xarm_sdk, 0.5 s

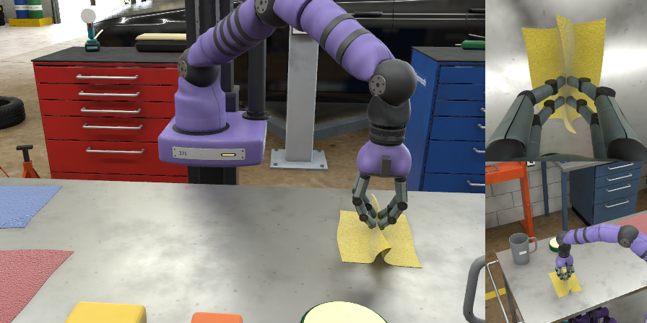R 550 411 893, 0 0 -100, 14 99 0, 0, tips 18 -8 147, 18 9 147, -18 7 147, -18 -9 147. Camera 1342 228 1305, -93 -8 -36, -8 100 0
arm.set_servo_cartesian([550.2, 411.4, 893.4, 179.9, -0.2, 172.1])
arm.set_gripper_position(1)
arm.move_thumb(18.4, -7.6, 146.9)
arm.move_index(18.4, 8.6, 146.8)
arm.move_middle(-18.4, 6.8, 146.9)
arm.move_ring(-18.4, -9.4, 146.8)

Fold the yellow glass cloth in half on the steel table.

arm.set_servo_cartesian([548.7, 397.0, 948.3, 171.9, -0.1, 173.1])
arm.set_gripper_position(0)
arm.move_thumb(18.4, -4.1, 144.7)
arm.move_index(18.4, 3.0, 144.7)
arm.move_middle(-18.4, 1.6, 144.5)
arm.move_ring(-18.4, -4.3, 144.3)
